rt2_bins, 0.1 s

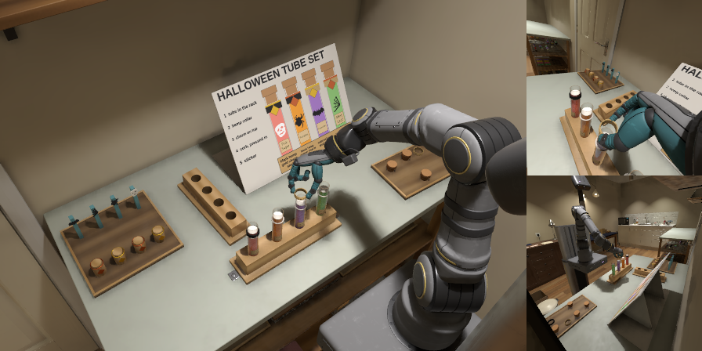R 422 44 181, -25 43 -87, 87 50 0, 16, tips 13 18 104, 12 57 105, 5 37 53. Base. Camera -69 493 960, 55 -39 -74, -57 -82 0

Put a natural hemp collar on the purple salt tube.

0 127 127 127 127 128 128 252 128 128 128 128 128 128 128 128 128 128 128 128
